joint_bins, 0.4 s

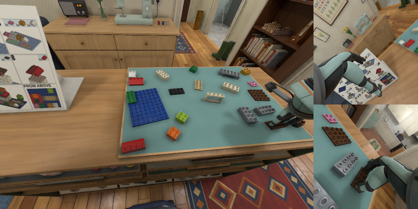R joints 117 120 -101 135 -155 124 -102, 389 -478 22, 1 0 -100, 7 -100 0, 43, tips 13 13 105, 17 67 105, 3 70 105. L joints 131 84 -55 95 145 -135 94, 503 277 332, 0 0 -100, -100 0 0, 81, tips 13 10 103, 18 -89 104, 3 -90 105. Torso joints 106. Base. Head -9 32. Camera 249 -13 346, 63 -13 -77, -14 -99 5

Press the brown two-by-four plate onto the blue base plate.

128 128 128 128 128 128 128 100 128 126 128 128 128 128 128 126 128 128 128 128 128 128 128 128 255 128 128 128 128 128 128 128 128 128 128 128 128 128 128 128
